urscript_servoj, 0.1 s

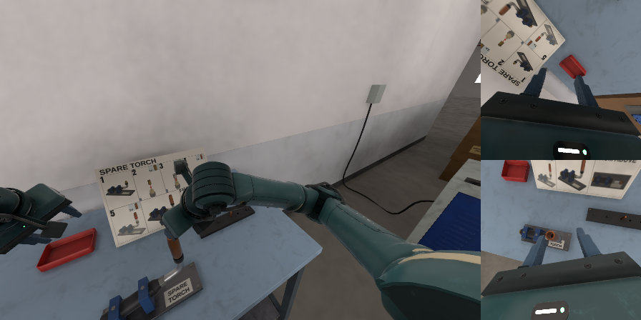R joints 67 25 -61 127 -129 98 53, 421 -10 253, 51 31 -80, 52 -85 1, 59. L joints 57 48 -39 117 -129 102 -93, 513 251 265, 55 4 -83, -56 76 -34, 56. Torso joints 455. Base. Camera 113 -35 572, 82 -34 -46, -39 -92 0
servoj([1.1681, 0.4309, -1.0637, 2.2131, -2.2559, 1.7060, 0.9289]) # right
rq_move(118) # right
servoj([0.9936, 0.8308, -0.6803, 2.0462, -2.2570, 1.7761, -1.6199]) # left
rq_move(126) # left
set_torso([0.455])
set_base([0.000, 0.000, 0.0000])

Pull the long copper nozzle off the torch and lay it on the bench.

servoj([1.1555, 0.3929, -1.1011, 2.2104, -2.2875, 1.6920, 0.9336]) # right
rq_move(143) # right
servoj([0.9947, 0.8294, -0.6810, 2.0458, -2.2574, 1.7770, -1.6196]) # left
set_base([0.000, 0.000, 0.0001])
